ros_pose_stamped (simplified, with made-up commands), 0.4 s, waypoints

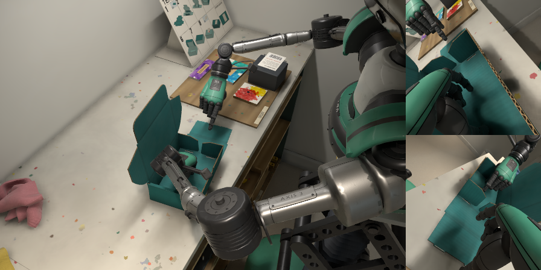R 437 -253 57, 3 7 -100, 2 100 7, 72, tips 15 -12 123, 15 105 124, 6 44 74, -10 40 66, -21 39 59. L 453 12 16, 1 0 -100, 8 100 1, 43, tips 14 -8 124, 15 -89 124, 6 -43 74, -10 -40 66, -21 -39 60. Base. Camera 230 690 906, 18 -69 -70, -96 -28 2
right_pose: {position: {x: 0.4366, y: -0.2526, z: 0.0574}, orientation: {x: 0.011, y: 0.999, z: 0.037, w: 0.016}}
right_gripper: {position: 0.0715}
right_thumb: {thumb_x: 0.0149, thumb_y: -0.0121, thumb_z: 0.1230}
right_index: {index_x: 0.0149, index_y: 0.1051, index_z: 0.1235}
right_middle: {middle_x: 0.0060, middle_y: 0.0437, middle_z: 0.0743}
right_ring: {ring_x: -0.0102, ring_y: 0.0400, ring_z: 0.0660}
right_little: {little_x: -0.0211, little_y: 0.0393, little_z: 0.0594}
left_pose: {position: {x: 0.4531, y: 0.0120, z: 0.0161}, orientation: {x: 0.038, y: 0.999, z: 0.002, w: 0.007}}
left_gripper: {position: 0.0433}
left_thumb: {thumb_x: 0.0141, thumb_y: -0.0078, thumb_z: 0.1237}
left_index: {index_x: 0.0151, index_y: -0.0887, index_z: 0.1240}
left_middle: {middle_x: 0.0063, middle_y: -0.0435, middle_z: 0.0742}
left_ring: {ring_x: -0.0095, ring_y: -0.0397, ring_z: 0.0661}
left_little: {little_x: -0.0214, little_y: -0.0386, little_z: 0.0600}
base: {forward: 0.0000, left: 0.0000, turn_left: 0.000}

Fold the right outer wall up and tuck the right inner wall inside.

right_pose: {position: {x: 0.4431, y: -0.2553, z: 0.0308}, orientation: {x: 0.026, y: 0.999, z: 0.034, w: 0.001}}
right_gripper: {position: 0.0494}
right_thumb: {thumb_x: 0.0150, thumb_y: 0.0014, thumb_z: 0.1242}
right_index: {index_x: 0.0149, index_y: 0.0843, index_z: 0.1162}
right_middle: {middle_x: 0.0064, middle_y: 0.0437, middle_z: 0.0742}
right_ring: {ring_x: -0.0103, ring_y: 0.0404, ring_z: 0.0659}
right_little: {little_x: -0.0215, little_y: 0.0393, little_z: 0.0591}
left_pose: {position: {x: 0.4512, y: 0.0186, z: -0.0013}, orientation: {x: 0.040, y: 0.999, z: 0.012, w: 0.003}}
left_gripper: {position: 0.0422}
left_thumb: {thumb_x: 0.0131, thumb_y: -0.0063, thumb_z: 0.1237}
left_index: {index_x: 0.0161, index_y: -0.0826, index_z: 0.1248}
left_middle: {middle_x: 0.0066, middle_y: -0.0431, middle_z: 0.0745}
left_ring: {ring_x: -0.0095, ring_y: -0.0397, ring_z: 0.0662}
left_little: {little_x: -0.0205, little_y: -0.0384, little_z: 0.0595}
